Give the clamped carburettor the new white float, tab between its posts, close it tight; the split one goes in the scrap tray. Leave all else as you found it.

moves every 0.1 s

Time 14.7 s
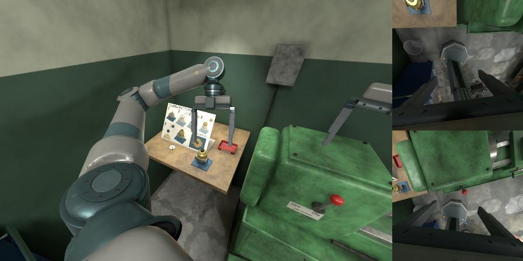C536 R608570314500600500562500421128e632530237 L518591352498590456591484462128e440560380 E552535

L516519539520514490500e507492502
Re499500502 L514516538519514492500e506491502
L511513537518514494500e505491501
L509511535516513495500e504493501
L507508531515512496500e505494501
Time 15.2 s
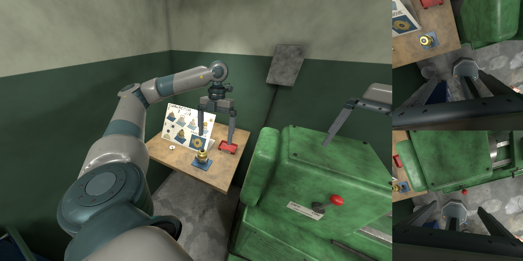C536 R608570314500600500562500421128e632530237 L523599369500598480579488441128e441557381 E552535

Re499500502 L505506528514511498500e503494501
L504504525512510499500e504494501
L502503522510508499500e503494500
L502502518509507499500e501495500
L501501514507505500500
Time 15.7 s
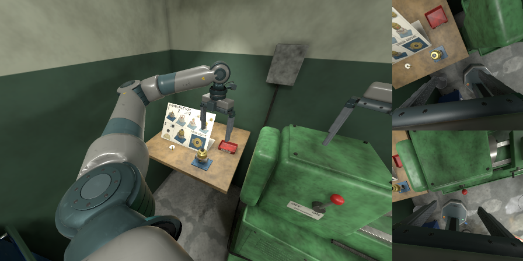C536 R608569314500600499562500421128e632529237 L524600380500600496570497429128e441554380 E552535

L501500510505504500500
L500500506504503500500
hold
hold
hold
hold
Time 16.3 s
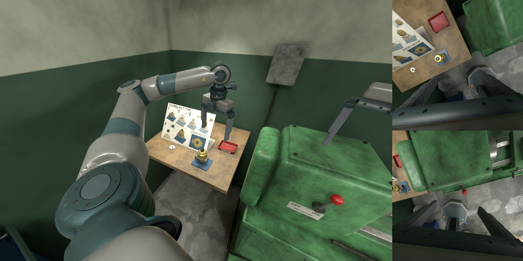C536 R608570314500600500562500421128e632529237 L524601382500600500568500427128e442553381 E552535

hold
hold
L500498497
L500497496
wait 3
E498501
E481509
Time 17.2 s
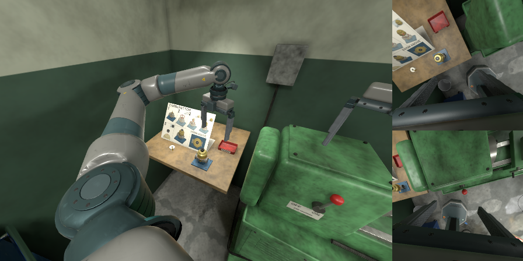C536 R608569314500600500562500421128e632529237 L524600382500600500568500427128e441553380 E552535

E452523
E420539
E399549
E395551
L500499498 E412543
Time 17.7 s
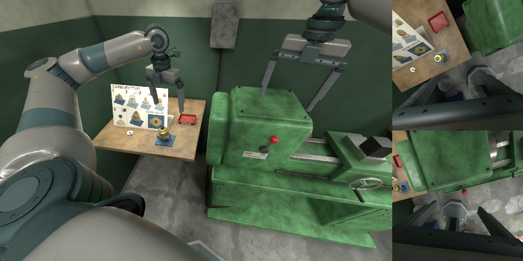C547 R566565349500600500587500452128e618525287 L463596379500600500591500459128e387549346 E529547

E444527
hold
hold
hold
hold
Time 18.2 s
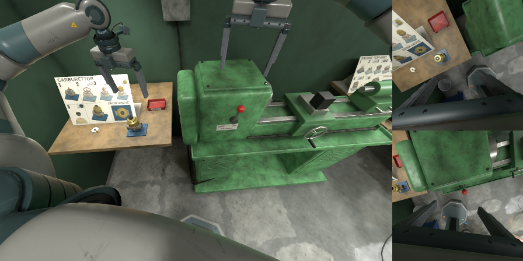C552 R542564360500600500595500469128e605523310 L435595369500600500597500477128e367547322 E518552

hold
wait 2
B505505506
B512515517
B521525528
B528534538
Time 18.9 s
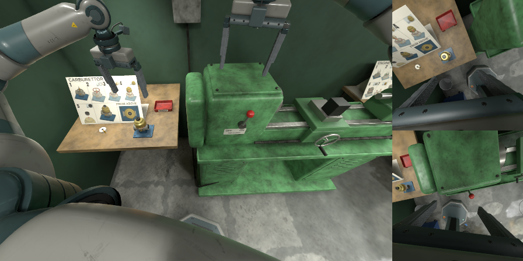C552 R542563361499600500595501469128e606524308 L434594371499600501597501477128e368548324 E518552

B533541546
B536546551
B538548554
B538548554
B535544550
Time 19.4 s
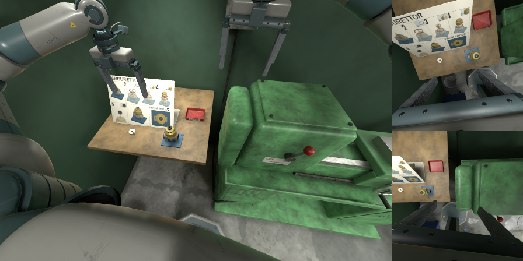C553 R542564360500600499595499469128e608523304 L434595369500600500597500477128e371547321 E518552

B530539544
B525531536
B518522525
B510512514
hold
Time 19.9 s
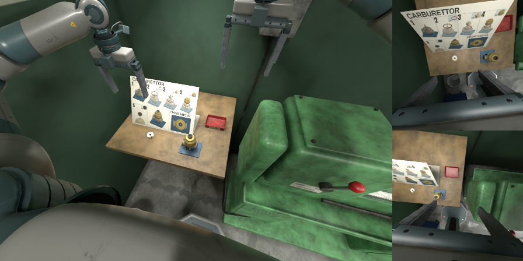C553 R543564359501600499595499469128e607523307 L436595368500600500597500477128e369547321 E518552

hold
hold
hold
hold
hold
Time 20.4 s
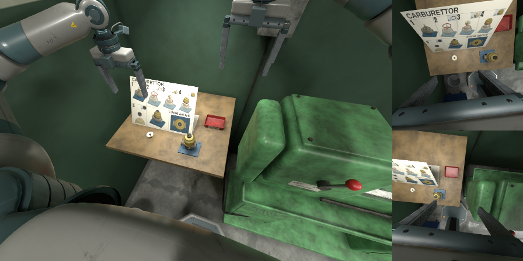C552 R542564361500600500595500469128e605523310 L434595370500600500597500477128e367547322 E518552

hold
hold
hold
hold
hold
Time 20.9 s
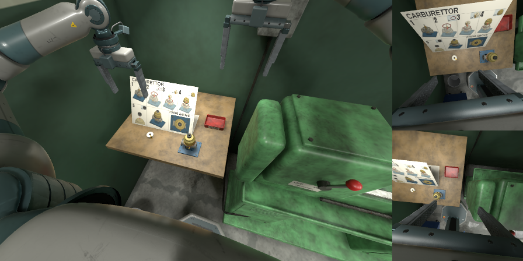C552 R542563360500600500595500469128e605523310 L435594370500600500597500477128e367547323 E518552

hold
R495508498500514500460e498497500
R490517497500529500460
R484526496500545500460
R480531496500554500464
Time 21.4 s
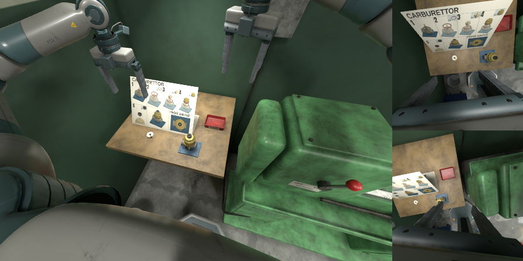C552 R538570360500600499578499437088e604523310 L435595369500600500597500477128e367547322 E518552

R477534497500559500500
R477536497501561500500
R476536496501561500500
R477536496501561501500
R477535496501561501500e485509508
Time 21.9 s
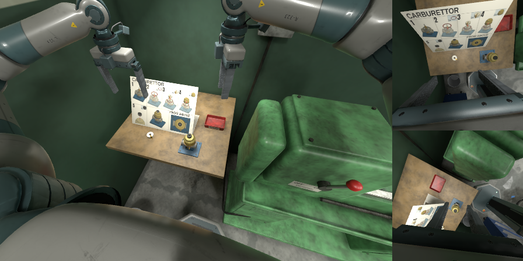C552 R528586359500600500497500400056e599527313 L435595369500600500597500477128e367547322 E518552

R477536496500562501500e484509508
R477536496500562501500
R477536496500562500500
R477536496500562500500
R477535496501562500500
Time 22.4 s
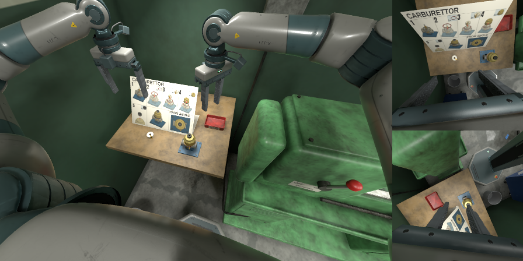C552 R517602358500600499418500443056e592531316 L435595369500600500597500477128e367547322 E518552

R477535496501561500500
R477535496501561500500
R476535496501561501500
R477535497501562500500
R477536497500562500500
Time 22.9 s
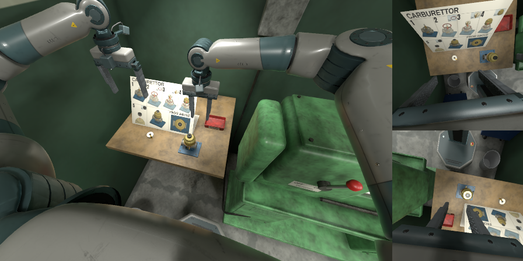C552 R507618357500600500405500532056e583537320 L435595369500600500597500477128e367547322 E518552

R477536497500562500500
R476536496501562500500
R477535496501560500500
R480536496501552500500
R485536497501541501500
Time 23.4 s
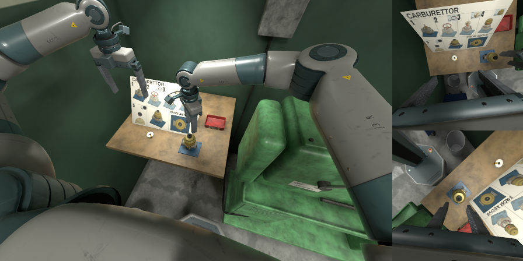C552 R497633356501600500458500591056e573544322 L435595369500600500597500477128e367547322 E518552

R490534498501527501500
R494528498500515501500e488518502
R498518499500506500500e491511501
hold
R501502498
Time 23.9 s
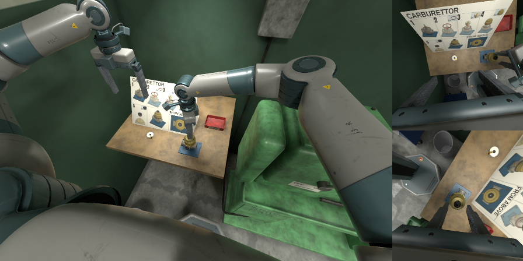C552 R494645356500600500482500598056e569551323 L435595369500600500597500477128e367547322 E518552

hold
hold
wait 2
R501498498
R502497497
hold
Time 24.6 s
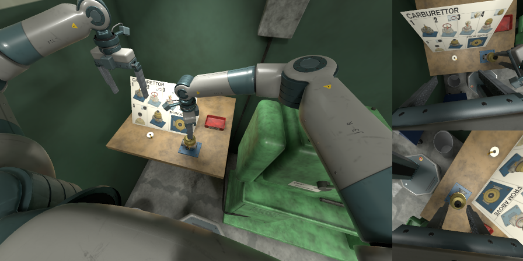C552 R495645356500600500481500598056e569551323 L435595369500600500597500477128e367547322 E518552

hold
hold
R500505499500500500486
R500511500
R500516500
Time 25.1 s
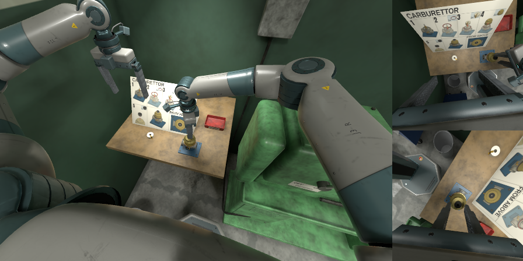C552 R495647356500600500481500598042e569552323 L435595369500600500597500477128e367547322 E518552

R500517500
R500516499
R500515499
hold
hold
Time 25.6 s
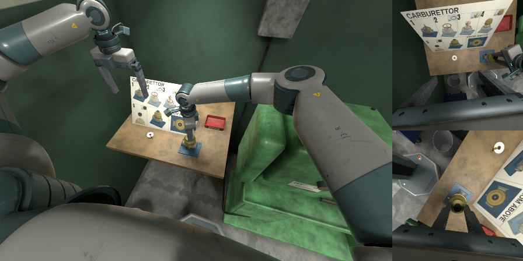C552 R495653356500600500481500598042e568556323 L435595369500600500597500477128e367547322 E518552

R501500499
hold
hold
R501499498500500500475
hold
hold
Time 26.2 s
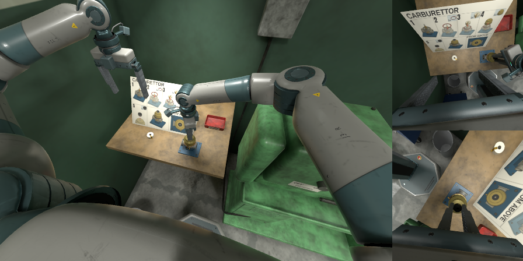C552 R495654356500600500481500598025e568557323 L435595369500600500597500477128e367547322 E518552

R500499499
R500499499501488500500
R500499499501466500491
R500499499500447500500
R500499499500437500500
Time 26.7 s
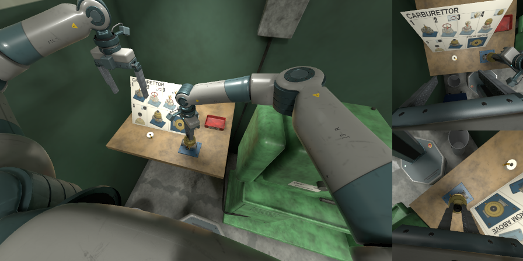C552 R495654356500600500451500587025e567557323 L435595369500600500597500477128e367547322 E518552

R500499499500434501500
R500499499500432501500
R501499498500432501500
R501499498500432500500
R501499498500433500500
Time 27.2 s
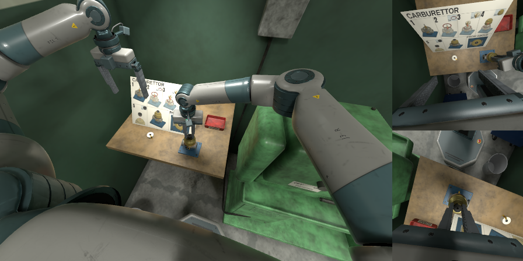C552 R495654356500600500400500494025e568558323 L435595369500600500597500477128e367547322 E518552

R501499499500433501500
R501499499500433501500
R501499499500432500500
R501499499500432500500
R501499499500433500500
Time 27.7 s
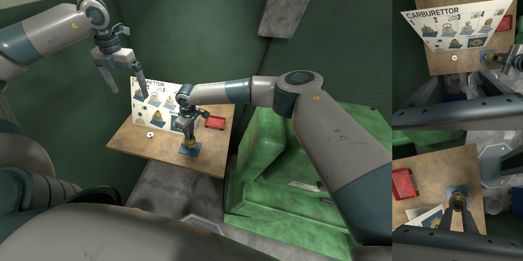C552 R495653356500600500453500412025e569559323 L435595369500600500597500477128e367547322 E518552

R501499499500433500500
R501500499500433500500
R501500499500432500500
R501500499500432500500
R501500499500433500500
